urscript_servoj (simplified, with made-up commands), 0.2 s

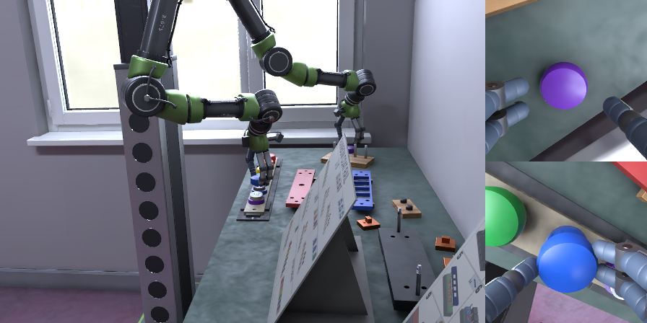R joints -30 -27 112 38 -89 82, 219 -69 67, 2 -3 -100, 58 -82 3, 43, tips 0 -30 145, 12 30 146, -12 31 147. L joints 18 22 58 -36 -98 -63, 511 432 53, 0 0 -100, -70 72 0, 64, tips 0 41 145, 12 -40 146, -12 -40 146. Torso joints 708. Base. Camera 402 -1485 557, -15 94 -29, 99 15 -5
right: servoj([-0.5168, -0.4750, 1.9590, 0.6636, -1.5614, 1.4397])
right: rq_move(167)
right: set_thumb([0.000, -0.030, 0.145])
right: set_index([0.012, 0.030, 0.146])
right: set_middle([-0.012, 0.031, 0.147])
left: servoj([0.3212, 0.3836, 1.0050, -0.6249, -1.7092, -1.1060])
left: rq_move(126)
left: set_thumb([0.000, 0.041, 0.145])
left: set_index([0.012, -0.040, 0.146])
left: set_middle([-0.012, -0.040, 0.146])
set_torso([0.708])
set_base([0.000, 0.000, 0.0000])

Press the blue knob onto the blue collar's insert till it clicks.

right: rq_move(197)
right: set_thumb([0.000, -0.016, 0.142])
right: set_index([0.012, 0.019, 0.144])
right: set_middle([-0.012, 0.018, 0.144])
left: servoj([0.3245, 0.3947, 0.9718, -0.6160, -1.6994, -1.0844])
left: rq_move(125)
set_base([0.000, 0.000, -0.0001])
